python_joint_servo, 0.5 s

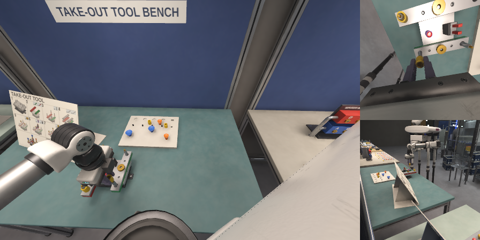R joints -87 101 83 140 77 86 68, 538 81 147, 0 0 -100, 86 -52 0, 20. Torso joints 683. Base. Camera 241 -40 628, 62 -35 -70, -49 -87 0
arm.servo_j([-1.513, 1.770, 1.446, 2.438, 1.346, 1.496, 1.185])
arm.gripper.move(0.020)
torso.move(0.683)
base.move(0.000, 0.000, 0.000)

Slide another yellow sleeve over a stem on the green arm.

arm.servo_j([-1.497, 1.755, 1.507, 2.445, 1.398, 1.476, 1.170])
arm.gripper.move(0.000)
